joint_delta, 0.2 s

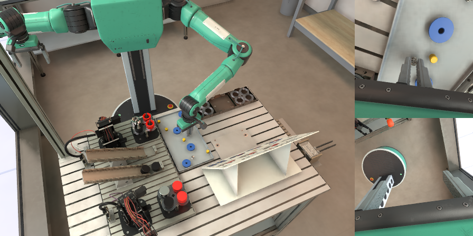R joints 110 98 -76 134 -67 116 -139, 295 -449 1169, -1 -1 -100, 0 -100 1, 110. L joints 70 39 -90 96 -107 79 -100, 584 189 828, 0 0 -100, 38 -92 0, 12. Torso joints 661. Base. Camera 1331 -14 1926, -61 12 -78, 21 98 -1

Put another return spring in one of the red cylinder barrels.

L506501503506505507503497 B500500500
